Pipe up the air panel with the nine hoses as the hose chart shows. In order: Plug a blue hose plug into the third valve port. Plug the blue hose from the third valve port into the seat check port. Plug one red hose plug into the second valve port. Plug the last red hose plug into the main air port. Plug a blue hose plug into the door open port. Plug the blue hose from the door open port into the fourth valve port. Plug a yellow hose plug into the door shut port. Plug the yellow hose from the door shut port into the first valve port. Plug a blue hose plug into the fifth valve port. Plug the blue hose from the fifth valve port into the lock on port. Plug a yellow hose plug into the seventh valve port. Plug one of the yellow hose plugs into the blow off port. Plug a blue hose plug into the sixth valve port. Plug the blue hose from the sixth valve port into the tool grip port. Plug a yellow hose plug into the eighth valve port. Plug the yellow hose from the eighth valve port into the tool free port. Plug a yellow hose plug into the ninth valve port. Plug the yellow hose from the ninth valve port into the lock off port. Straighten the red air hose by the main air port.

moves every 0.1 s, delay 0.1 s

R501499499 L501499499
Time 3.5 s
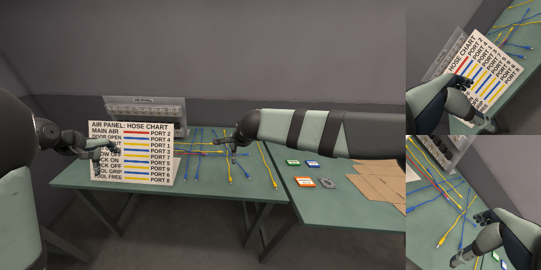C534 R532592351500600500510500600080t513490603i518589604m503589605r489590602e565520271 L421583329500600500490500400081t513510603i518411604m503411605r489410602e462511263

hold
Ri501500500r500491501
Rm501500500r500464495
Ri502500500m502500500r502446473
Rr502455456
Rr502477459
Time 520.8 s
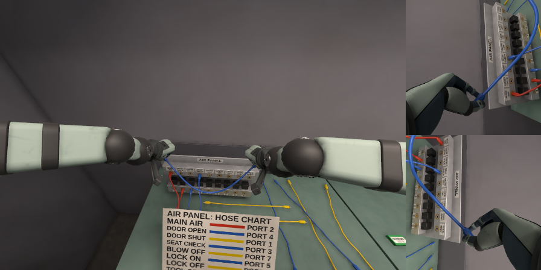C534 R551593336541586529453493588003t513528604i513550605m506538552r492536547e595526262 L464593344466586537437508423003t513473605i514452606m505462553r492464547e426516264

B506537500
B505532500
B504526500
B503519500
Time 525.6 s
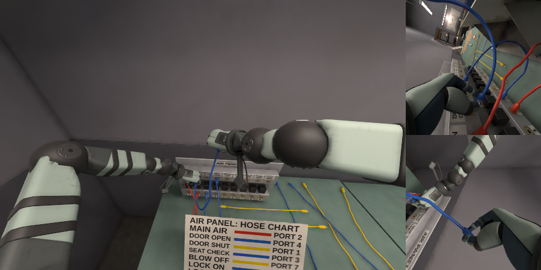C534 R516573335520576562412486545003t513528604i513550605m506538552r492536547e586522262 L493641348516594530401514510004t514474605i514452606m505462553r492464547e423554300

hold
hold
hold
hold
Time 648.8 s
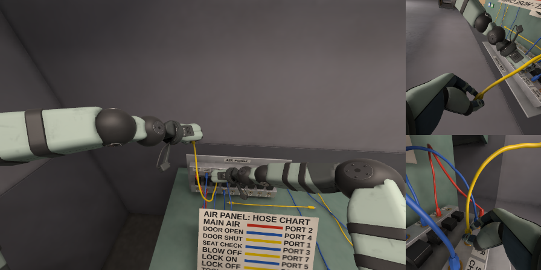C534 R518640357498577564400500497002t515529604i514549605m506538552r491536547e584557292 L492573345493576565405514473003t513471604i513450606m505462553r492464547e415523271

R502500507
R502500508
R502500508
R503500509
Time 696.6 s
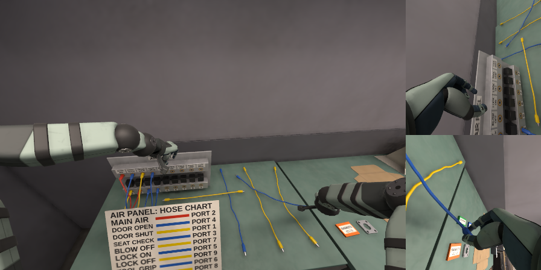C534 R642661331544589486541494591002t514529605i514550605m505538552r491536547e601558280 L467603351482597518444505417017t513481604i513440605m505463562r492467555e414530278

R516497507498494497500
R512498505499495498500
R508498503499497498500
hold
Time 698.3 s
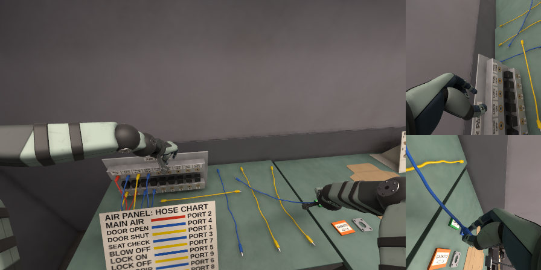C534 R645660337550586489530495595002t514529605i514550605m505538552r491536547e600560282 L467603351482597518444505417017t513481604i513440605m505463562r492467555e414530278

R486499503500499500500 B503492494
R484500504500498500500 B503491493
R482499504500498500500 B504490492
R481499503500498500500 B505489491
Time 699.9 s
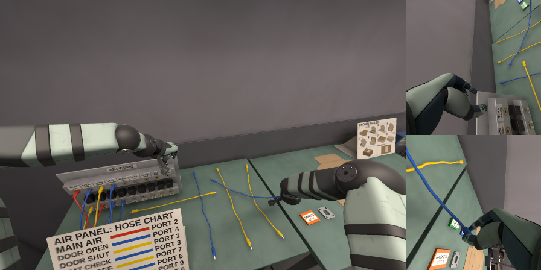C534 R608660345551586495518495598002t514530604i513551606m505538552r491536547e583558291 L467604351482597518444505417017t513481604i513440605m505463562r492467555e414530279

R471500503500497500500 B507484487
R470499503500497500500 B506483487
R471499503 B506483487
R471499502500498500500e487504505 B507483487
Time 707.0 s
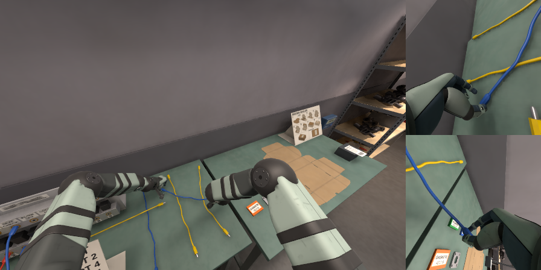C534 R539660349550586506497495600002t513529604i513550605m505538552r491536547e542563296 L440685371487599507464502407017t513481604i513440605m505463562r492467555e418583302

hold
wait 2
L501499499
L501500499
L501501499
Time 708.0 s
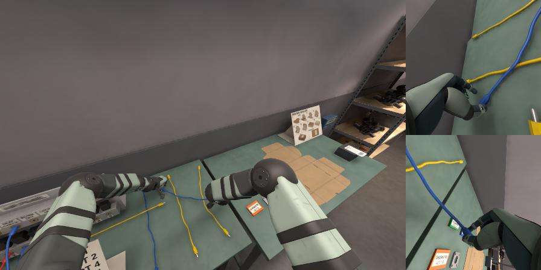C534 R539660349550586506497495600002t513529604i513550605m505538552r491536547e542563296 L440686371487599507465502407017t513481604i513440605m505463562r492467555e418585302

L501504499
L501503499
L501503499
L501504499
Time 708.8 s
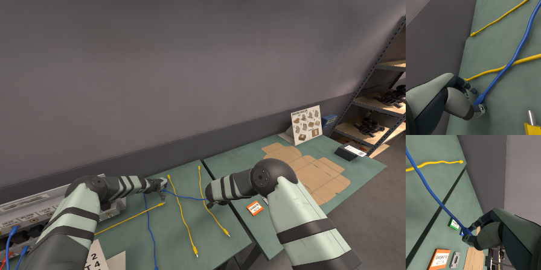C534 R539660349550586506497495600002t513529604i513550605m505538552r491536547e542563296 L440690371488599506465502406017t513481604i513440605m505463562r492467555e420588302

L501501499
L501500499
L501498499
hold
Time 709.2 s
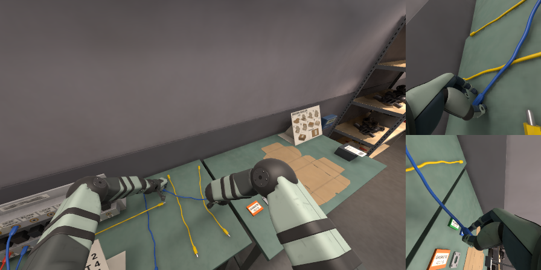C534 R539660349550586506497495600002t513529604i513550605m505538552r491536547e542563296 L440690372488599506465502406017t513481604i513440605m505463562r492467555e420589302

hold
L500498498
hold
hold
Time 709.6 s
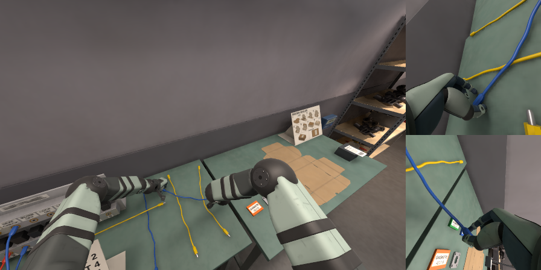C534 R539660349550586506497495600002t513529604i513550605m505538552r491536547e542563296 L440690371488599506465502406017t513481604i513440605m505463562r492467555e420588302

L501498498t500497500i500503500
L502499498t500495500i500505500
hold
Lt500496500i500505500
Lt500496500i500505500
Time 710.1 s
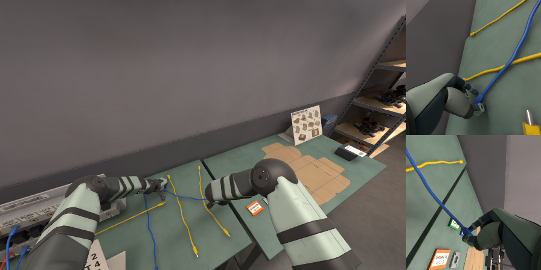C534 R539660349550586506497495600002t513529604i513550605m505538552r491536547e542563296 L440690371488599506465502406011t513477604i513444605m506463562r492467555e420588302

Li501505500
Lt500496500i501505500
Lt500496500i501505500
Lt500498500i500502500
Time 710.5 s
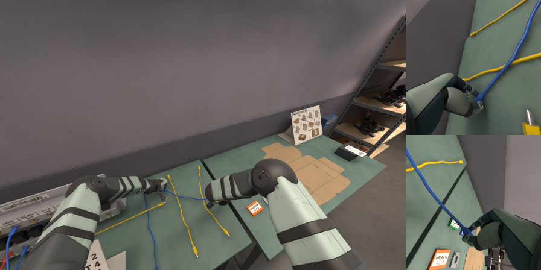C534 R539660349550586506497495600002t513529604i513550605m505538552r491536547e542563296 L440690371488599506465502406005t513474605i513449606m505463562r492467555e420588302

Lt500497499i500504499
Lt500492498i501508497m500500498r500500498
Lt501490497i502511496m500500497
Lt501490497i502510496r500500497
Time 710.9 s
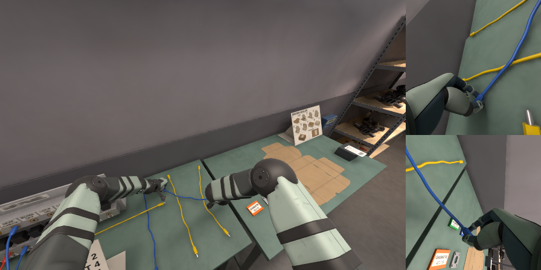C534 R539660349550586506497495600002t513529604i513550605m505538552r491536547e542563296 L440690371488599506465502406003t513473605i514451605m506463561r492467554e420588302

Lt501488496i502511496m500500497
Lm500500497r500500498
Lr500500498
Lt501489497m500500497r500500498
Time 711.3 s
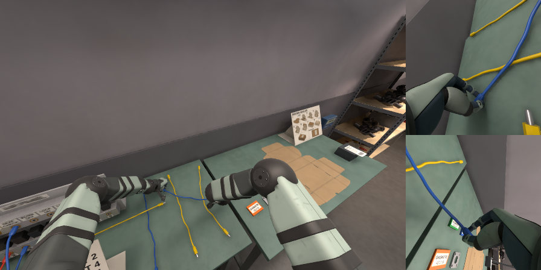C534 R539660349550586506497495600002t513529604i513550605m505538552r491536547e542563296 L440690371488599506465502406003t513472604i514451605m506463558r492467552e420588302

hold
R501498499 Lm500500498r500500498
R501494498500499500500 L501494498m500500498r500500498
R502490497 L501488498
R503486495501498500500 L502480498
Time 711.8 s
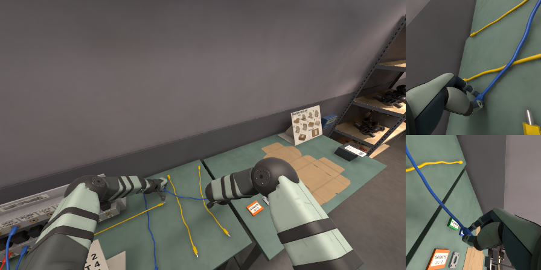C534 R539658348550586506496495600002t513529604i513550605m505538552r491536547e542561296 L441688371488599506465502406003t513472604i514451605m506463554r492467549e419586302

R504482494501496499500 L504474497501501501500m500499499r500499499
R504478494500495499500 L508468495502503504500
R505475493500495499500 L511465492504504506500
R506474493501495499500 L514463490505504506500
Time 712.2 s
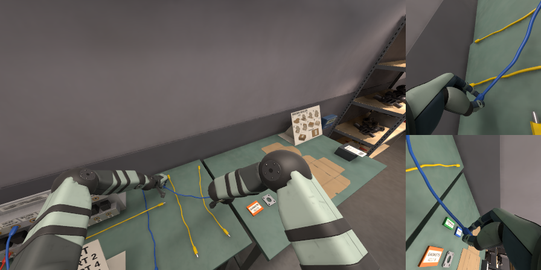C534 R540651347551586510490495599002t513529604i513550605m505538552r491536547e544555294 L443678370485598509463503407003t513472604i514451605m506462553r492466548e417579302

R506474492501495499500 L516464489504504506500r500499499
R506473492501495500500 L517464488504505507500e499475496
R507473493500494500500 L518465486505505507500
R507474493500494499500 L518465485505504506500
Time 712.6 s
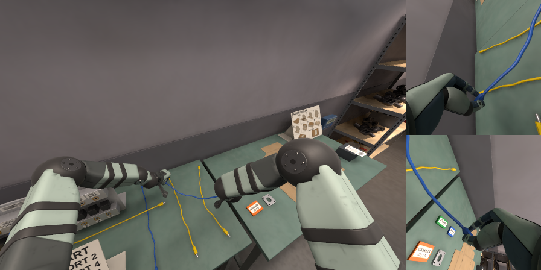C534 R543639344551585515481493598002t513529604i513550605m505538552r491536547e550542289 L449661365476595518456506411003t513472604i514451605m506462553r492465547e415564299

R507474493501495499500 L518465485504504506500
R507474493501495499500 L517464486504505506500
R507473493500496499500 L515464486504505506500
R507474493500496499500 L514464487504503505500
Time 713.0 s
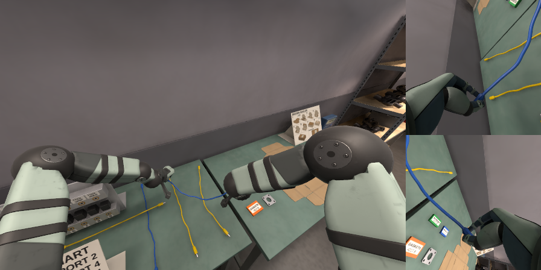C534 R545629342551584519475493596002t513529605i513550605m505538552r491536547e554535285 L455648361470592525450507414003t513472604i514451605m506462553r492465547e417555297

R507474494501496499500e519484486 L513464487503502504500
R508475494501496500500 L513464488502502504500t503489497i501510497r500499500
R509475494500497500500 L512464488502502503500
R509474494500497499500 L512463488502502503500e505479489
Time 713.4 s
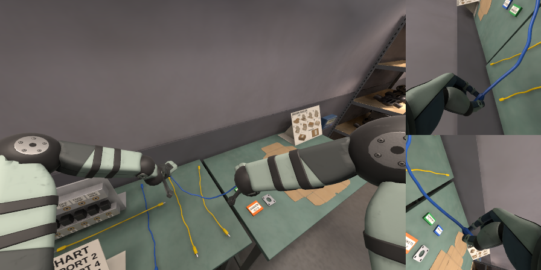C534 R548619340550583523469492595002t513529605i513550605m505538552r491536547e561527278 L460633356466589530446508416003t513472604i514451606m506462553r492464547e419544294

R508474494500496499500 L511463487502502503500
R508474493501496500500 L511463488502502503500
R509474493501496500500 L511463488502502503500
R509475494500496499500 L511463488502502503500t500490497i501511496
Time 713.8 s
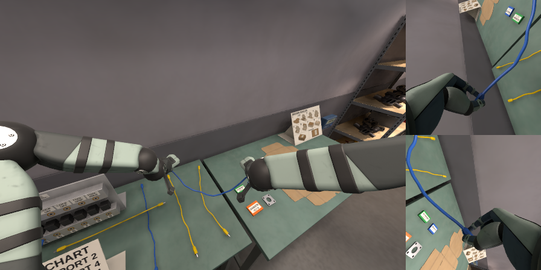C534 R551608338550583526464492593002t513529605i513550605m505538552r491536547e569520270 L465618352463587534443508418003t515472604i514451606m506462553r492464547e422535288

R510475494500497499500 L510462488502502503500
R509475494500497499500 L509463488502502504500
R509476494501496500500 L508463488502502503500
R508478495501497500500 L508467488502502503500
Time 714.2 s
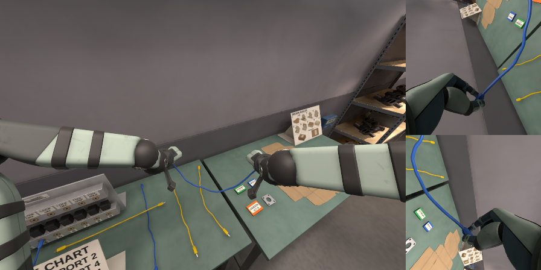C534 R555598337549582529459493591002t513529605i513550605m505538552r491536547e575516261 L468602347460584538440508420003t514472605i513451606m506462553r492464547e424525280

R508481495500497499500 L507473490
R506486496 L505480493501501502500e501494492
R504490498500499500500 L502486496
L501493498
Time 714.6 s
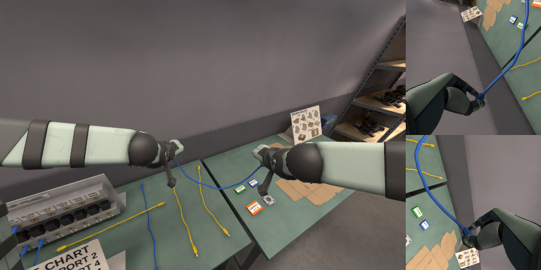C534 R558591336549582531456492589002t513529605i513550605m505538552r491536547e581515254 L471592344458582540439507421003t514472605i513451606m506462553r492464547e425520274

L500497499
hold
R500499498
hold
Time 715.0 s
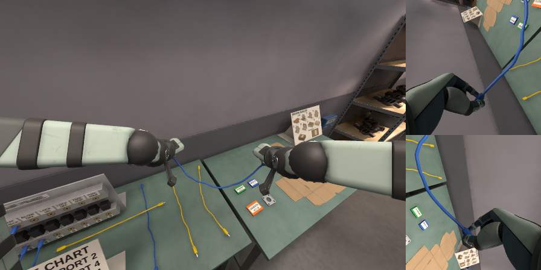C534 R558590336548582531456492589002t513529605i513550605m505538552r491536547e582515252 L471590344458582540439507421003t514472605i513451606m506462553r492464547e426519273

hold
L499500498t499490497i502511496
hold
hold
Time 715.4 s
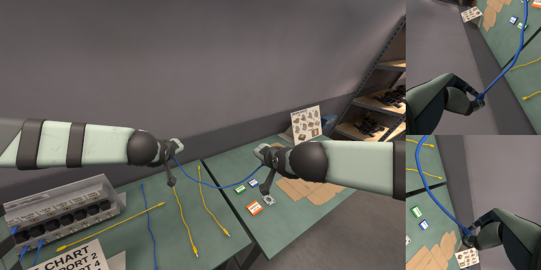C534 R558590335548582531456492589002t513529605i513550605m505538552r491536547e582515252 L471591344458582540439507421003t513472605i513451606m506462553r492464547e425519273

hold
hold
B500502501
B499507505
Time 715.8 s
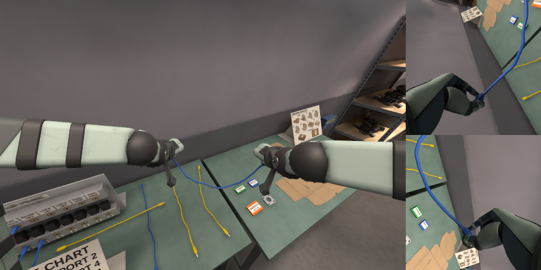C534 R558590335548582531456492589002t513529605i513550605m505538552r491536547e582515252 L471591344458582540439507421003t513472605i513451605m506462553r492464547e425519273

L499500499 B497515512
Rt500511496 B494524519
B492533526
B491541531
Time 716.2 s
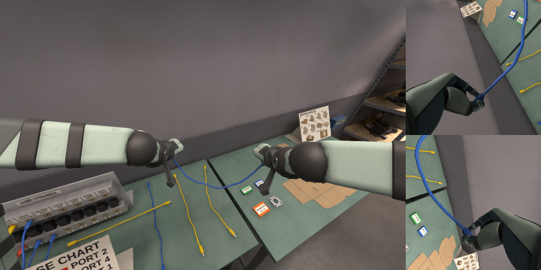C534 R557590335548582531456492589002t513529604i513550605m505538552r491536547e582515251 L470591344458581540439507421003t513472605i513451605m506462553r492464547e425519273

B489548536
B487553541
B486558545
B486561547
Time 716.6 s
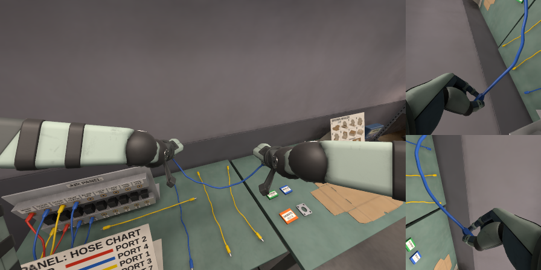C534 R558590335548582531456492589002t513529604i513550605m505538552r491536547e585514251 L471591344458582540439507421003t513472605i513451605m506462553r492464547e429519274

B485564549
B484564550
B484564550
B484563549
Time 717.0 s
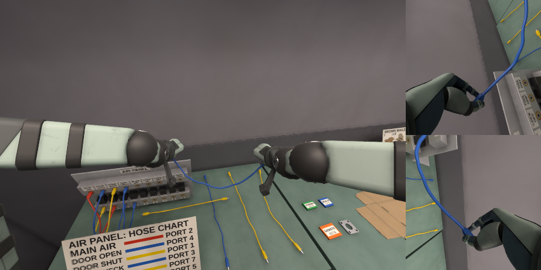C534 R558590335548582531456492589002t513529604i513550605m505538552r491536547e586515250 L471591344458582540439507421003t513472605i513451605m506462553r492464547e430519274

B485560547
B486557544
B488552540
B489546536
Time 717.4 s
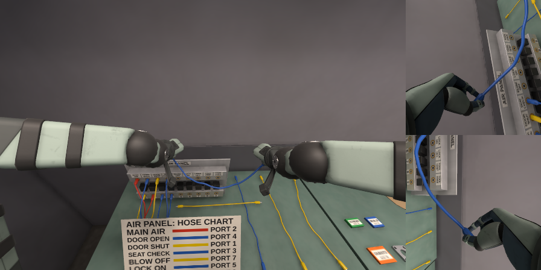C534 R558590335549582531456492589002t513529604i513550605m505538552r491536547e583515252 L471591344459582540439507421003t513472605i513451605m506462553r492464547e426519273

B491539531
B493532525
B495524518
B497515511
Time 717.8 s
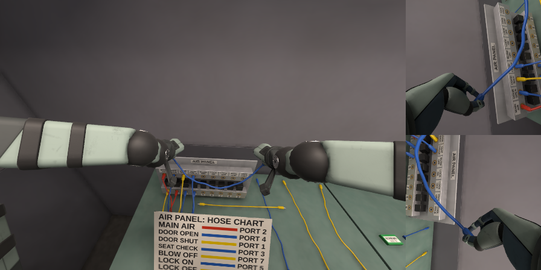C534 R559590335549582531456492589002t513529604i513550605m505538552r491536547e584515252 L472591344459582540439508421003t513472605i513451605m506462553r492464547e427519273

hold
hold
hold
Lt502489496 B500500500
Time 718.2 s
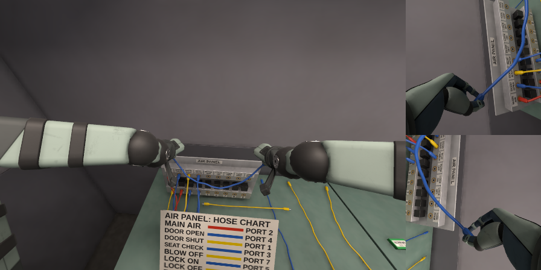C534 R559590336548582531456492589002t513529604i513550605m505538552r491536547e583515252 L471591344458582540439507421003t513472605i513451605m506462553r492464547e426519273

hold
hold
hold
hold
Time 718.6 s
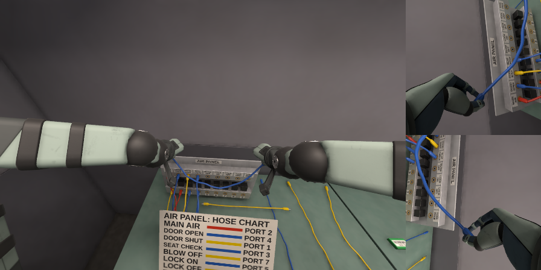C534 R558590335548582531456492589002t513529604i513550605m505538552r491536547e582515252 L471591344458582540439507421003t513472604i513451605m506462553r492464547e426519273

hold
R500503499500499500500 L502497499
R498506500500497501500 L502495498501501501500
R496511501500495501500t502511497 L502494498502502502500
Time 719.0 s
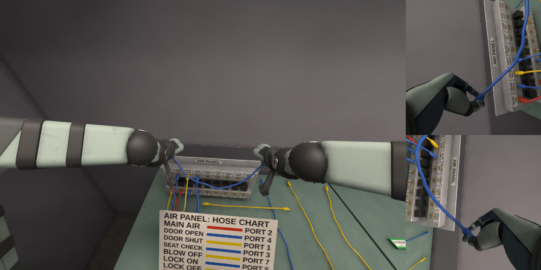C534 R557591336548582532455492589002t513529604i513550605m505538552r491536547e582515253 L471590344458582540439507421003t513472604i513451605m506462553r492464547e425519273

R495516502500494501500 L503494498503502502500
R494522503500492501500 L504494498503502502500
R493526504500490502500 L505494498504503503500
R492527503501490502500 L505494498504504503500
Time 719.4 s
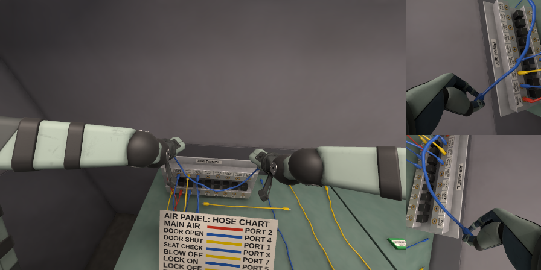C534 R555598337543583536446492584002t513529604i513550605m505538552r491536547e585518257 L472588344457579545436508424003t513472604i513451605m506462553r492464547e427518272

R491526503501490502500 L506494498504503503500
R489525503500489502500 L505495497504503503500
R489524503500489503500 L504496497504503503500
R490522503501490502500 L505496498503503503500
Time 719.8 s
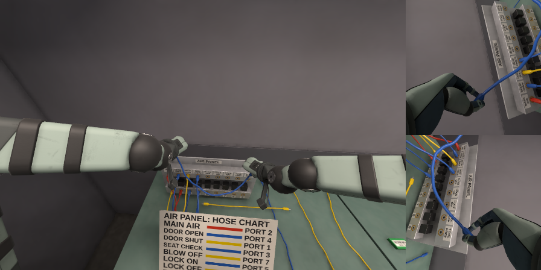C534 R551610339535584542434490574002t513529604i513550605m505538552r491536547e590525263 L474586344456574551432509428003t513472604i513451605m506462553r492464547e428517271

R490521502500490502500 L505496498504503503500t500490497
R489520503499490502500 L505497498504504503500
R488519503498490503500 L505498498503504503500
R487517503497490503500 L505499498503504502500
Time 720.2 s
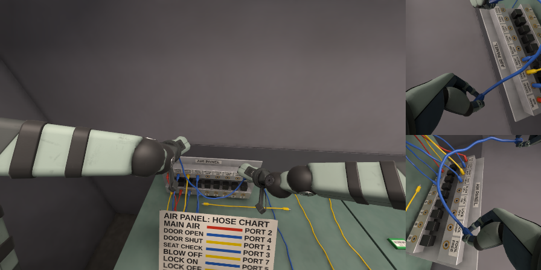C534 R546619341526585546424488564002t514529604i513550605m505538552r491536547e595533269 L477584344455569557428510432003t513472604i513451605m506462553r492464547e430516271

R486516502496490502500 L504500497503504501500
R485515502496490502500e501516513 L504500497502505501500
R485514502497490502500 L504500498501505500500
R485514503497491502500 L505501498500505500500
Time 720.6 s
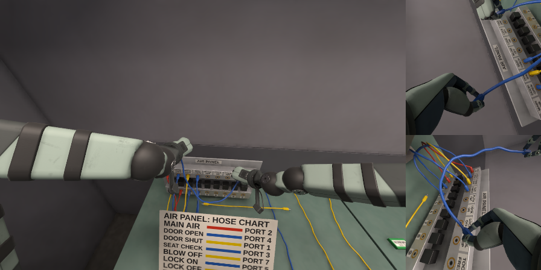C534 R540626343517588544416489553002t514529605i513550605m505538552r491536547e596539274 L479584343458566562423510437003t512472604i513451605m506462553r492464547e430516271

R485514503497491502500 L505502498500506500500
R485514503496490503500 L505502498501506499500
R484515503496490503500 L504503498501506499500
R485515502497491502500 L505503498501506500500
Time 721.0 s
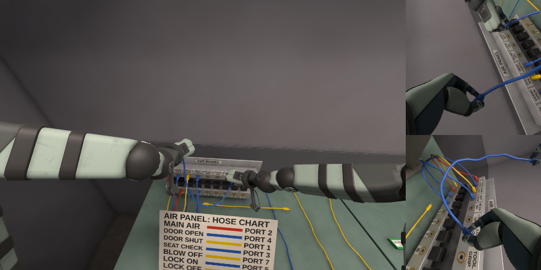C534 R534633344507591541410488542002t514529605i513550605m505538552r491536547e594545279 L481585343464566566418512443003t512472604i513451605m506462553r492464547e427518271

R485517502497491502500 L505504498500506500500
R486518502497491502500 L506504498500505499500
R486520502497492502500 L506504498501505499500
R486522501498493501500 L506505498501506500500t502489497
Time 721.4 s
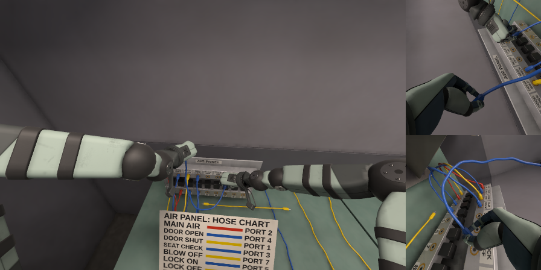C534 R526642345499593537405488529002t514529605i513550605m505538552r491536547e590553286 L484588343470565569414512451003t512472604i513451605m506462553r492464547e424520274

R487524501498494501500 L505506498501506500500
R487526501498495501500 L505507498500506500500
R487527502498495501500 L506507498500506500500
R486527502498494500500 L507507498501506499500
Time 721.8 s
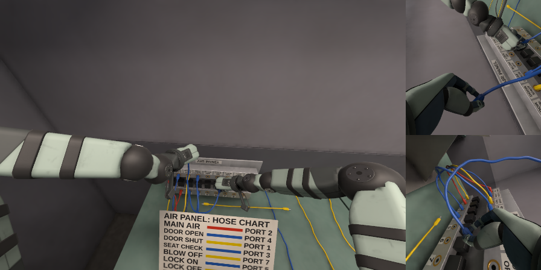C534 R521653346495594534403487522002t514529605i513550605m505538552r491536547e585562292 L487591343476565572410512459003t512472604i513451605m506462553r492464547e421523276

R486526501498494500500 L507508498501506499500
R486526501498494500500e486527510 L506509498500506500500
R485525502499494501500 L506509498500506500500
R485524503499494501500 L507510498501506500500
